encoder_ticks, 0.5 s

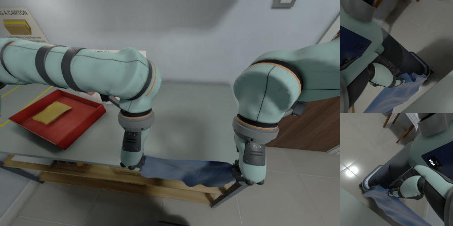R joints 144 59 -117 129 -55 78 44, 305 -119 1005, 24 0 -97, -97 0 -24, 0, tips 12 32 106, 20 40 105, 5 41 107. L joints 109 61 -75 129 163 -102 -58, 304 113 1004, 24 0 -97, 97 0 24, 0, tips 13 -29 105, 16 -42 105, 4 -40 105. Torso joints 194. Base. Head 8 36. Camera 177 12 1313, 68 11 -73, 14 -99 -3
3690,2719,719,3518,1423,2932,2546,0,12,32,106,20,40,105,5,41,107,3286,2737,1193,3518,3898,882,1383,0,13,-29,105,16,-42,105,4,-40,105,194,0,0,2048,2138,2458

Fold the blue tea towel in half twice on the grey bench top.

3689,2717,719,3517,1423,2931,2545,0,15,57,96,16,28,99,4,32,102,3287,2737,1193,3518,3898,882,1383,0,15,-52,97,16,-27,99,4,-34,102,194,0,0,2048,2138,2458
